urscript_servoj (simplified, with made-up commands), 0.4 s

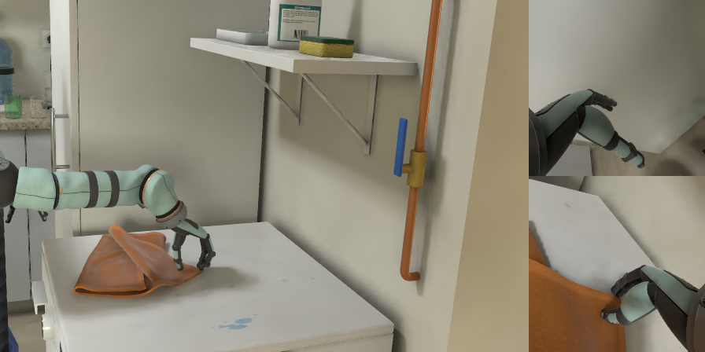R joints 26 63 -23 83 77 -61 27, 528 -451 865, -4 0 -100, 100 4 -4, 30, tips 13 18 104, 18 61 105, 4 61 105. L joints -35 15 -13 133 17 -65 30, 236 239 762, 0 0 -100, -100 0 0, 81, tips 13 10 103, 18 -89 104, 3 -89 105. Torso joints 280. Camera 156 -1658 1390, 39 89 -25, 92 -39 6
right: servoj([0.4577, 1.1073, -0.3992, 1.4428, 1.3361, -1.0645, 0.4773])
right: rq_move(159)
right: set_thumb([0.013, 0.018, 0.104])
right: set_index([0.018, 0.061, 0.105])
right: set_middle([0.004, 0.061, 0.105])
left: servoj([-0.6042, 0.2634, -0.2264, 2.3267, 0.2992, -1.1371, 0.5307])
left: rq_move(0)
left: set_thumb([0.013, 0.010, 0.103])
left: set_index([0.018, -0.089, 0.104])
left: set_middle([0.003, -0.089, 0.105])
set_torso([0.280])

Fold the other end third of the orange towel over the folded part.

right: servoj([0.4476, 1.1090, -0.3981, 1.4485, 1.3319, -1.0580, 0.4776])
right: rq_move(186)
right: set_thumb([0.013, 0.022, 0.104])
right: set_index([0.018, 0.056, 0.105])
right: set_middle([0.004, 0.057, 0.105])
left: servoj([-0.6035, 0.2627, -0.2267, 2.3269, 0.2990, -1.1384, 0.5309])
